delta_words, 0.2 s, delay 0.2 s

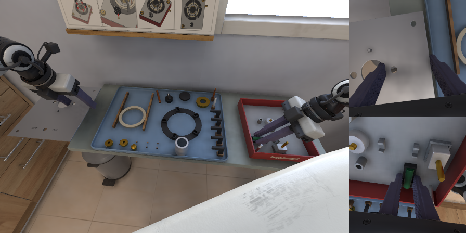R 306 486 282, -46 88 4, -8 0 -100, 21. L -351 429 394, 3 95 31, 99 0 -10, 81. Base. Head -20 52. Camera 518, 0 79 62, 100 0 0

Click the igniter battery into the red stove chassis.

R right 1 up 4 near 1 tipaway 0 close 5 L up 2 tipaway 0 close 10 B500500500 E500500
